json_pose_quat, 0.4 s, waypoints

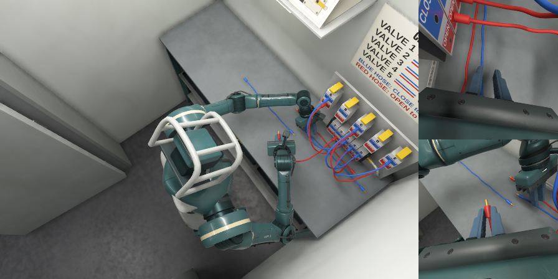R 408 77 176, 30 67 -68, 94 -35 7, 11. L 591 69 52, 8 -58 -81, -99 -16 1, 21. Base. Camera 104 -274 1393, 1 36 -93, 93 -34 -12
{"right": {"position": [0.408, 0.077, 0.176], "rotation": [0.202, -0.744, -0.534, -0.346], "gripper": 0.011}, "left": {"position": [0.591, 0.069, 0.052], "rotation": [0.206, 0.726, -0.614, 0.232], "gripper": 0.021}, "base": [0.000, 0.000, 0.000]}

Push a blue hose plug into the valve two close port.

{"right": {"position": [0.435, 0.041, 0.232], "rotation": [0.160, -0.825, -0.354, -0.411], "gripper": 0.000}, "left": {"position": [0.593, 0.062, 0.048], "rotation": [0.198, 0.723, -0.620, 0.231]}}
